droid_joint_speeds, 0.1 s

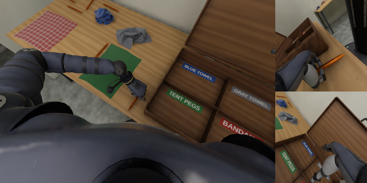R joints 63 109 -30 144 98 -74 44, 326 -333 397, 0 0 -100, 100 0 0, 96, tips 15 -12 123, 21 106 124, 4 106 125, -13 107 122, -28 104 102. L joints 54 41 -95 111 86 -45 -53, 311 42 17, -2 -5 -100, 38 92 -5, 2, tips 18 -33 106, 19 -56 108, 7 -44 64, -10 -41 58, -22 -42 52. Torso joints 756. Base. Head 10 69. Camera 105 10 641, 36 6 -93, 17 -98 0

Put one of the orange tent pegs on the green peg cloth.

[0.00, 0.00, 0.00, 0.00, 0.00, 0.00, 0.00, 0.00, 0.000, 0.000, 0.000, 0.000, 0.000, 0.000, 0.000, 0.000, 0.000, 0.000, 0.000, 0.000, 0.000, 0.000, 0.000, 0.00, 0.00, 0.00, 0.00, 0.00, 0.00, 0.00, 1.00, 0.000, 0.000, 0.000, 0.000, 0.000, 0.000, 0.000, 0.000, 0.000, 0.000, 0.000, 0.000, 0.000, 0.000, 0.000, 0.000, 0.000, 0.000, 0.00, 0.00, 0.00]
